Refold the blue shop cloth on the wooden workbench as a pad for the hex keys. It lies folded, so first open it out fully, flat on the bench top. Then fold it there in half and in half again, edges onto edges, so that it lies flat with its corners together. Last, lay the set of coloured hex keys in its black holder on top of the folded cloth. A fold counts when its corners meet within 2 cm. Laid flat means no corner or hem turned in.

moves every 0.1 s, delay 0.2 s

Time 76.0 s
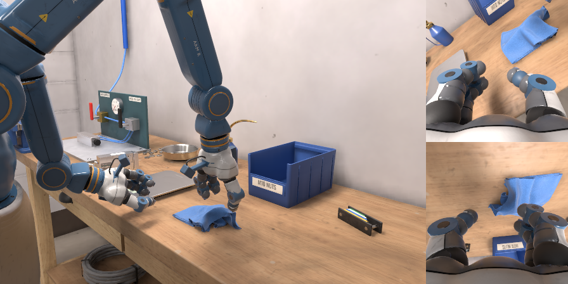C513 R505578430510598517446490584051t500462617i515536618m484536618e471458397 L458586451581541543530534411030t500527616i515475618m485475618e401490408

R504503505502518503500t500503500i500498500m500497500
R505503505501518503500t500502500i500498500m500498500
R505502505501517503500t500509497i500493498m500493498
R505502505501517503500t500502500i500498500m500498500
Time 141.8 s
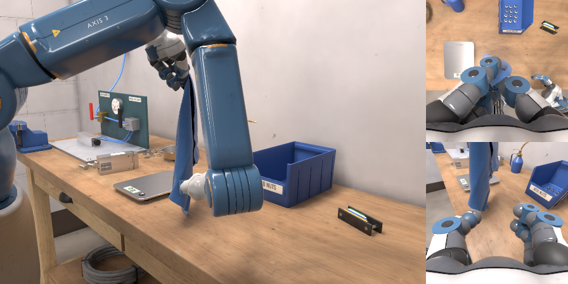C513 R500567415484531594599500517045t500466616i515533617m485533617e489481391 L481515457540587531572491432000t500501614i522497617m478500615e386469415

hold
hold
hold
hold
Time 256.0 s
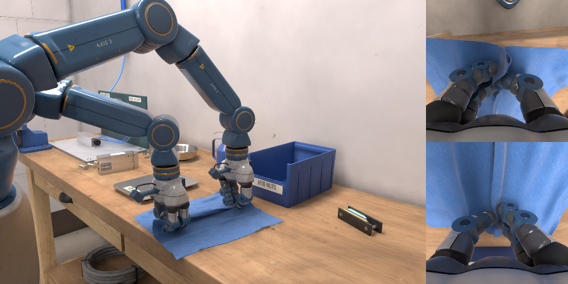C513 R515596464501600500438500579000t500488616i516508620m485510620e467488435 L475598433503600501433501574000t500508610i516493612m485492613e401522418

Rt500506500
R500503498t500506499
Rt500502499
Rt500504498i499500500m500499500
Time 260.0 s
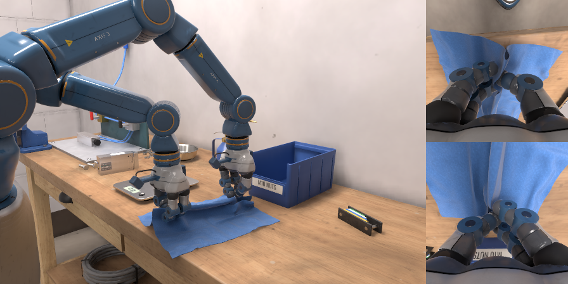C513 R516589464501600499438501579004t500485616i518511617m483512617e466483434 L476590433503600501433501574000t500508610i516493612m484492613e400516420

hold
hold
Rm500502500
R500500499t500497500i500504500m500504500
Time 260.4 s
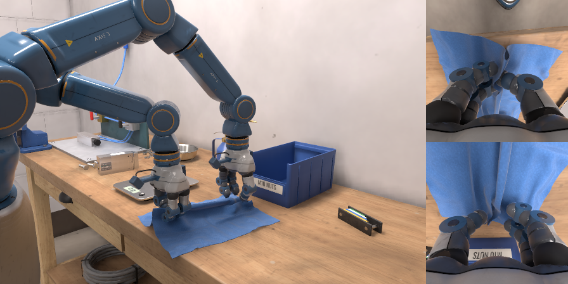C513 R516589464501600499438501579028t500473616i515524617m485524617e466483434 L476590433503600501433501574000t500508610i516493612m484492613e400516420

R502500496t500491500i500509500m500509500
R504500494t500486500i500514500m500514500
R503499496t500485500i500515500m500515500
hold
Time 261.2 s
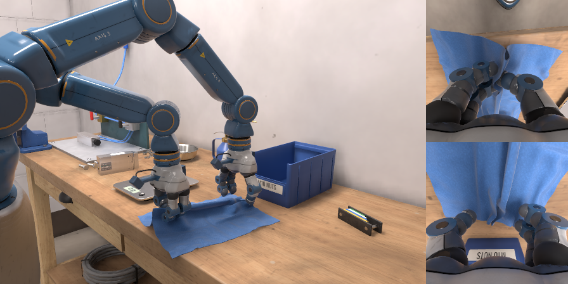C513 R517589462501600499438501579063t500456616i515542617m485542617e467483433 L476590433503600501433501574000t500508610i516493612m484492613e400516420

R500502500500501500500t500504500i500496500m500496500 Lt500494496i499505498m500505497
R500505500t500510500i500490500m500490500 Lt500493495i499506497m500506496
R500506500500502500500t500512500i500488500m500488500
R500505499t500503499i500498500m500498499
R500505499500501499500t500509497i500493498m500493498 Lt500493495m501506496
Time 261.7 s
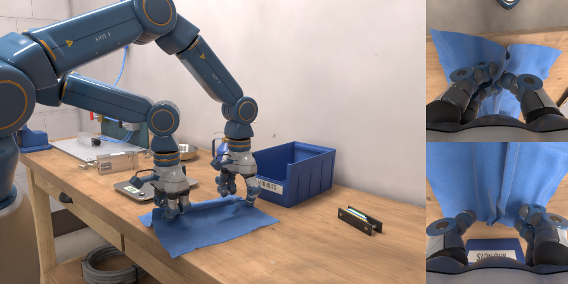C513 R517590462500600499439501579054t500461616i515538617m485538618e467484434 L476590433503600501433501574000t500508610i516493613m484492613e400516420

R499506499500501499500t500504500i500496500m500496500
R499506500t500505499i500496499m500496499
R500507500t500510497i500492498m500491498
R500507499t500500501i500500501m500500501
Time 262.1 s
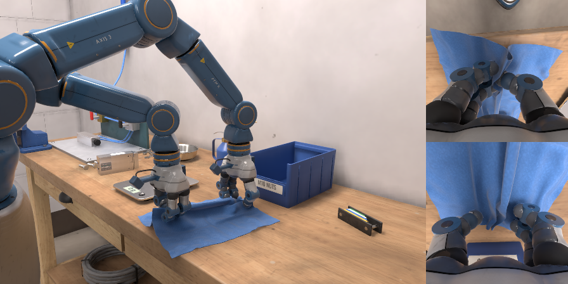C513 R517593462501600499441502581040t500469615i515531617m485531617e467486434 L476590433503600501433501574000t500508610i517493613m484492613e400516420

R500506499t500504499i500497500m500497500
R500503500t500495502i500502501m500503501
Ri500501501m500502501
hold
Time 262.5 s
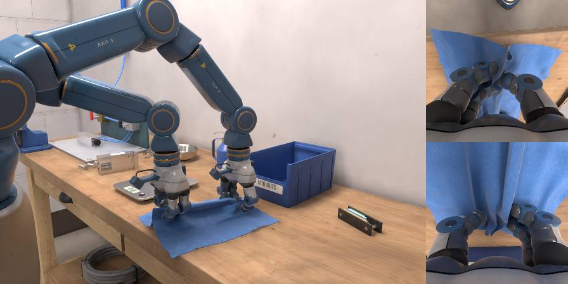C513 R517596462501600499441502581033t500473614i515528617m485528617e468488435 L476590433503600501433501574000t500508610i517493613m484492613e400516420

Lt500493495
Lm501507496
hold
R500500499 Li499506496
R500501499 Lt500492495
R500501500
R500501500t500498500i500502500m500502500
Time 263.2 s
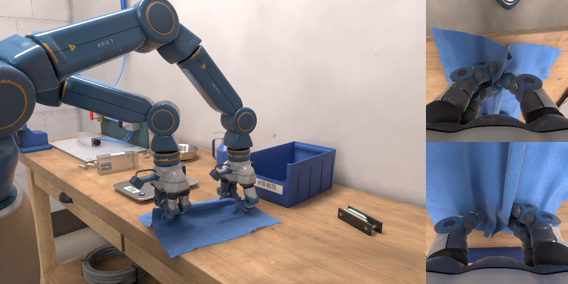C513 R517596462501600499441501581039t500469616i515530617m485530618e468488435 L476590433503600501433501574000t500507611i517493613m484493613e400516420

Rt500497500i500504500m500504500 Lt500492494
R500502500 Li498507496m501508495
Ri500505500m499504500
Rt500498500m499504500
Rt500495500i500507500m499507500
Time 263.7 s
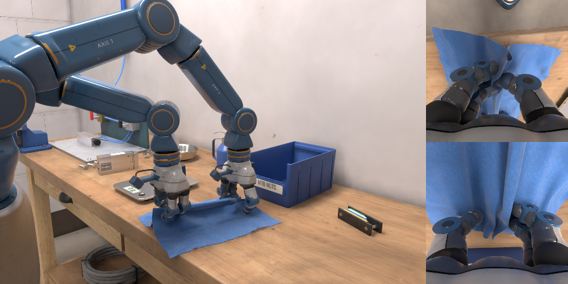C513 R517596462501600499441501581043t500466616i515532617m485532617e468488435 L476590433503600501433501574000t500507611i517494613m483493614e400516420

Rt500495500i499507500m500507500
Rt500495500i499507500m500507500
Rt500495500i500507501m500506500
R499502500t500494500i500507501m500507500
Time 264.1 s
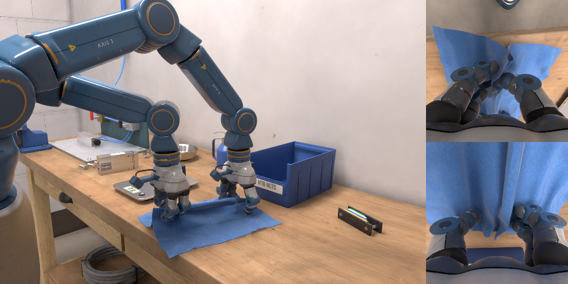C513 R517596462501600499441501581053t500462616i515537617m485537617e468488435 L476590433503600501433501574000t500507611i517494613m483493614e400516420

Ri500507501m500507501
Rt500496500i500510500m500508500
Rt500498500m500507500
Rt500496500i500511500m500509500
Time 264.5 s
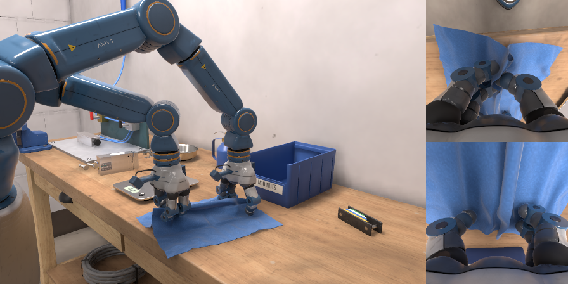C513 R517596462501600499441501581064t500457616i515542617m485543617e468488434 L476590433503600501433501574000t500507611i517494613m483493614e400516420

Rt500497500i500509500
hold
Rt500497500i500507500m500505500
R500502500499500500500t500496500m500505500
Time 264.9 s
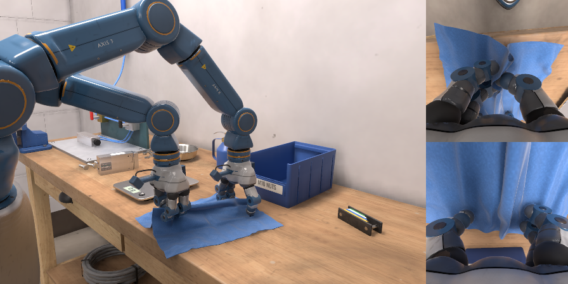C513 R517596462501600500441501581074t500454616i515551617m485550617e468488434 L476590433503600501433501574000t500507611i517494613m483493614e400516420

Rt500496500
Rt500495500i500505500m500505500
Ri500503500
Rt500494500i500506500m500507500
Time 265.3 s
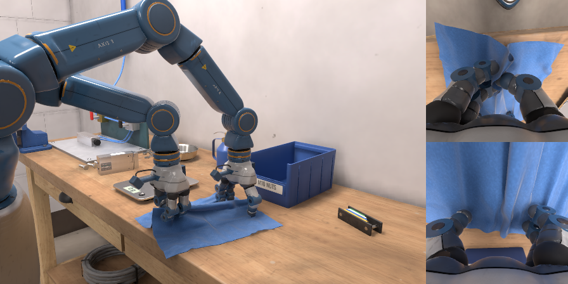C513 R517596462501600499441501581083t500450616i515555617m485554617e468488434 L476590433503600501433501574000t500507611i517494613m483493614e400516420

hold
Ri500503500
Rt500496500i500503500m499503500
Rt500496500m499503500
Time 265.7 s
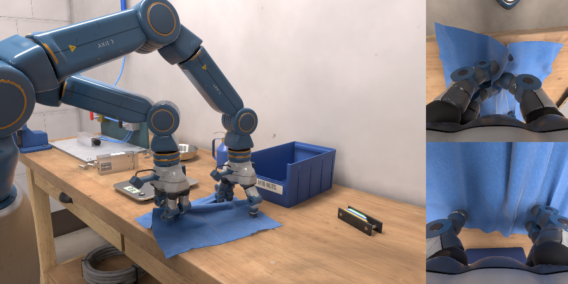C513 R517596462501600499441501581094t500444616i515560617m485560617e468488434 L476590433503600501433501574000t500507611i517494613m483493614e400516420

hold
R499502500t500495500i500504500m500504500
hold
hold
Rt500497500i500502500m500502500
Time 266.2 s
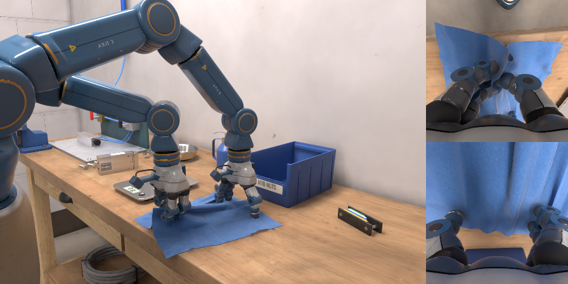C513 R517597462501600499441501581104t500438616i515564617m485564617e468488434 L476590433503600501433501574000t500507611i517494613m483493614e400516420

Rt500496500i500502500m500503500
R500502501t500497500m500502500
Rt500495500i500504500m500504500
hold
hold
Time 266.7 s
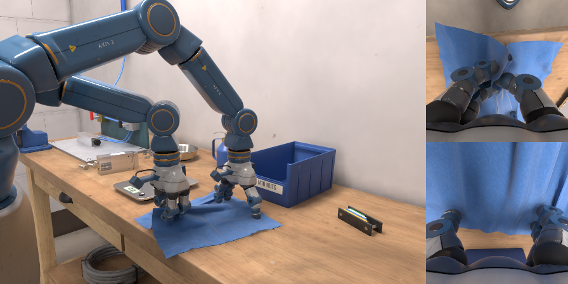C513 R517597462501600499441501581112t500433616i516568617m485568617e468489434 L476590433503600501433501574000t500507611i517494613m483493614e400516420

Rt500498500i500502500m500502500
R499502500t500497500i500503500m500503500
Rt500497499
hold
Rt500498499i499499501m500499501
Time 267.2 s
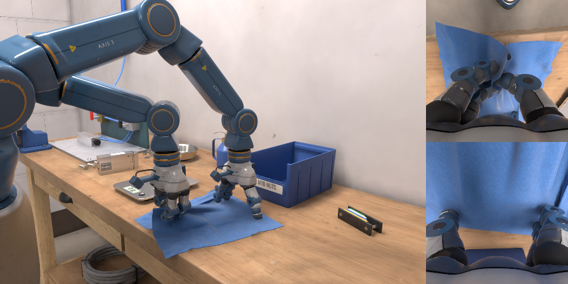C513 R517597462501600499441501581115t500429616i516573616m485573616e468489434 L476590433503600501433501574000t500507611i517494613m483493614e400516420

Rt500499499i499498501m500498501
Rt500500501i499497501m500497501
Ri499497502
Ri499496502m500496501
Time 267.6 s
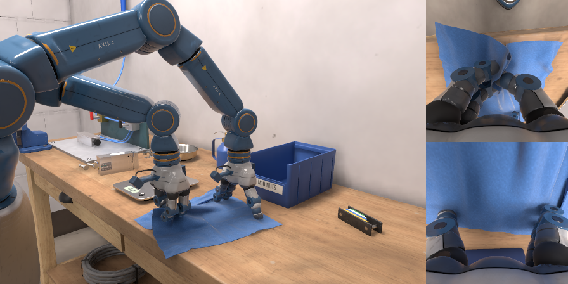C513 R517597462501600499441501580115t500427615i516574616m485574616e468489434 L476590433503600501433501574000t500507611i517494613m483493614e400516420

hold
Ri499496502
Ri499496502m500497501
Ri498495502
R501499499m500498502
R501493499
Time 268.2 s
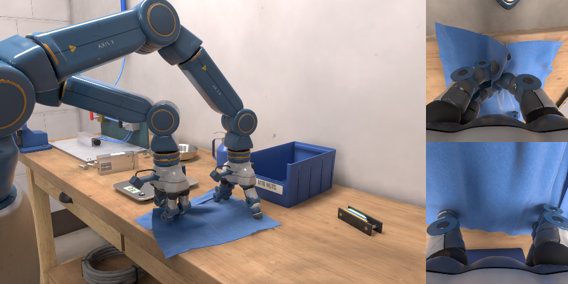C513 R517597462500600500441501580115t500428615i516572617m485571617e468489434 L476590433503600501433501574000t500507611i517494613m483493614e400516420

R499489500t500504501i500494500m500493501
R497488501t500511500i501491499m500488499
R496490502t500512500i501491499m500490499
R495492503499502500500t500510499i501491499m500492498
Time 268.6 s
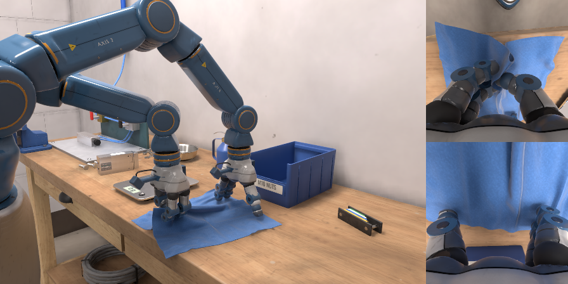C513 R516594462501600499441501580113t500430616i514566619m485566619e467486434 L476590433503600501433501574000t500507611i517494613m483493614e400516420

R494494504t500510499i500490499m500491499
R494495504t500511499i500490499m500490499
R495496503500501499500t500512500i500489500m500489500
R497497501t500512500i500488500m500488500
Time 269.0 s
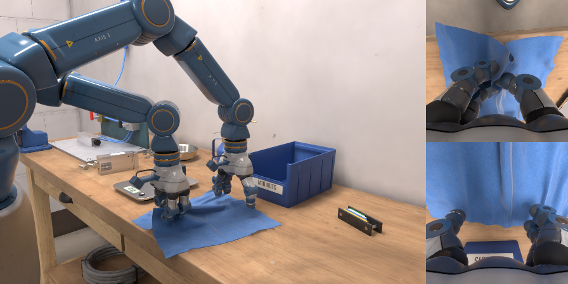C513 R514590464501600498442502582088t500444616i515554618m485554617e465483435 L476590433503600501433501574000t500507611i517494613m483493614e400516420

R499499500t500503500i500497500m500497500
Rt500511499i500491499m500491499
Rt500504500i500497500m500496500
Rt500505500i500495500m500495500
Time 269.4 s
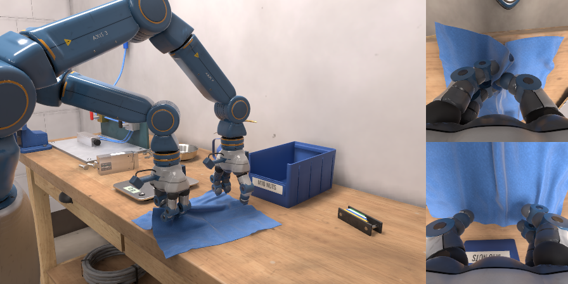C513 R513590464502600498443503582068t500454616i515544617m485544617e464483435 L476590433503600501433501574000t500507611i517494613m483493614e400516420

Rt500512498i500489499m500490499
R499499498t500500501i500499500m500499500 L500497500
R499498497t500498500 L501492500
R498497496 L502488500
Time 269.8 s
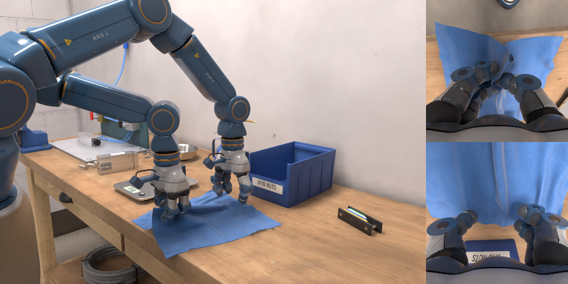C513 R513590464502600498443503582050t500464615i515536617m485536617e464482435 L476590433503600501433501574000t500507611i517494613m483493614e400515420

R498496494t500497500 L503487500
R498496494 L503487501
R498496496 L502488501
R499498497 L501491500
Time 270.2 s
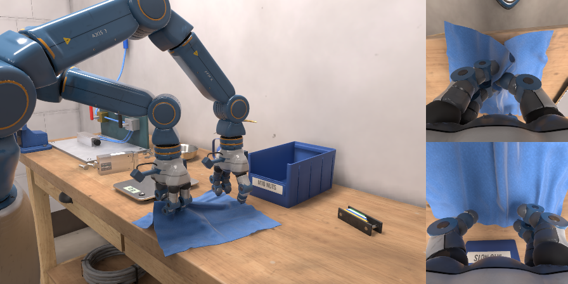C513 R512588462502600498443503582057t500460616i515539617m485539617e464480434 L477585434503600501433501574000t500507611i517494613m483493614e401514419

R499499498
hold
hold
R499502499500499501500t500502500i500498500m500498500
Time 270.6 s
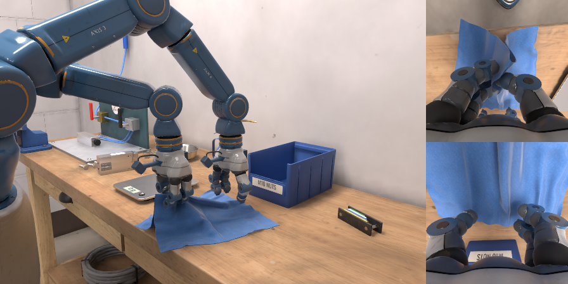C513 R512588461502600498443503582058t500459616i515539617m485539617e463479433 L477582434503600501433501574000t500507611i517494613m483493614e401513418

R497504499500498501500t500508500i500492500m500492500
R496505498500498500500t500512500i500488500m500488500
R496505498500498500500t500502500i500498500m500499500
R496504499501498500500t500508497i500493498m500493498
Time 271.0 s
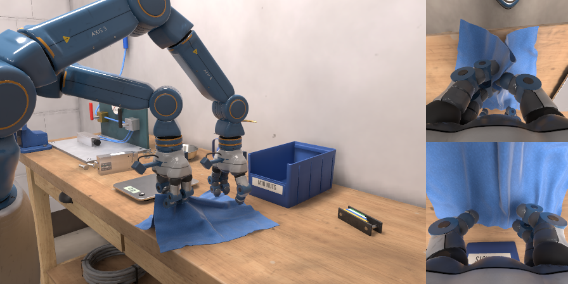C513 R511589461501600498441502581046t500465616i515534617m485533617e464480433 L477582434503600501433501574000t500507611i517494613m483493614e401513418

R496505498501498501500t500504500i500496500m500496500
R497505498500498501500t500505499i500497499m500497499
R498506498t500510497i500492498m500492498
R498507499t500500501i500500501m500500501 L500499500
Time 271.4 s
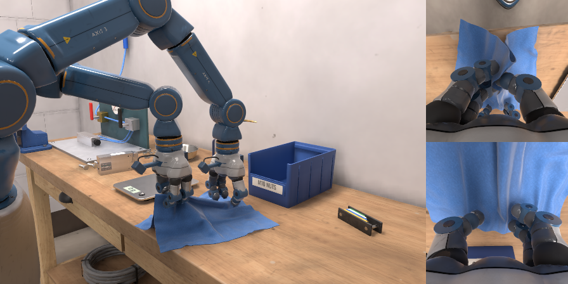C513 R509591460500600499438501579036t500471615i515529617m485529617e464480433 L477582434503600501433501574000t500507611i517494613m483493614e401513418

R499508500t500504499i500496499m500496499
R500508500t500497502i500501501m500501501
R500507500
Ri500501501
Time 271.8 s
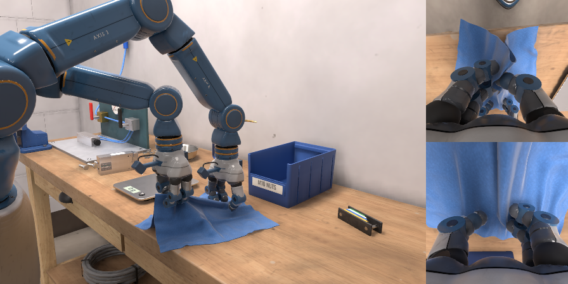C513 R509595460500600499438501579029t500474615i515526616m485526616e465482434 L477582434503600501433501574000t500507611i517494613m483493614e401513418

Rm500501501
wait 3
R500501499
R500502499
R500503500
Rt500499500
